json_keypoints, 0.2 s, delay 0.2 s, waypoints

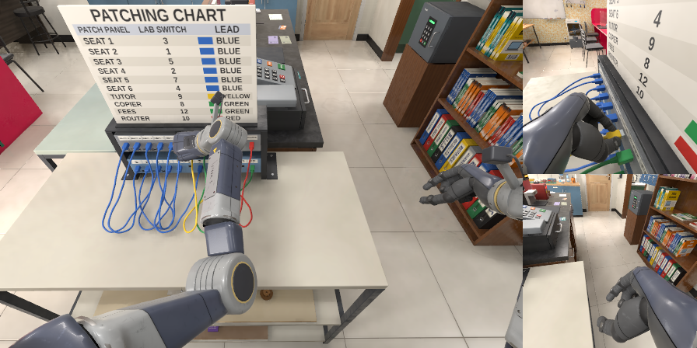R 458 -368 1061, 28 45 -85, 85 -53 0, 15, tips 15 26 124, 15 68 126, 6 43 74, -10 40 66, -21 39 60. L 687 202 998, 61 8 -79, 4 -100 -7, 1, tips 16 -35 124, 16 -57 126, 7 -45 63, -10 -43 56, -22 -42 50. Base. Head 0 47. Camera 113 -2 1493, 68 0 -73, 0 -100 0
{"right": {"points": [424.0, -421.9, 1162.5, 442.8, -358.4, 1060.9, 472.7, -377.1, 1060.9], "thumb": [15.3, 25.6, 124.3], "index": [15.3, 68.2, 125.6], "middle": [6.4, 43.4, 74.0], "ring": [-9.7, 40.0, 65.9], "little": [-21.4, 38.9, 59.6]}, "left": {"points": [613.4, 192.7, 1092.0, 687.5, 191.7, 997.0, 686.6, 212.7, 998.5], "thumb": [15.9, -34.7, 124.3], "index": [15.9, -56.9, 126.4], "middle": [6.7, -44.7, 63.0], "ring": [-10.0, -43.1, 55.8], "little": [-21.9, -42.0, 50.5]}, "base": [0.0, 0.0, 0.000], "head": [-0.001, 0.820]}

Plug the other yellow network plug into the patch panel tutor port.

{"right": {"points": [425.0, -421.4, 1163.4, 443.4, -358.0, 1061.6, 473.5, -376.7, 1061.6], "thumb": [15.3, 26.3, 124.3], "index": [15.4, 67.1, 125.8], "middle": [6.4, 43.5, 74.1], "ring": [-9.7, 40.0, 65.8], "little": [-21.0, 39.2, 58.9]}, "left": {"points": [625.2, 185.3, 1091.5, 699.9, 188.3, 997.1, 698.2, 208.2, 998.5], "thumb": [22.7, -74.0, 103.5], "index": [25.2, -16.5, 101.5], "middle": [6.6, -44.6, 62.7], "ring": [-10.1, -43.3, 55.7], "little": [-21.4, -41.6, 50.8]}, "base": [0.3, 0.0, -0.001], "head": [-0.004, 0.819]}
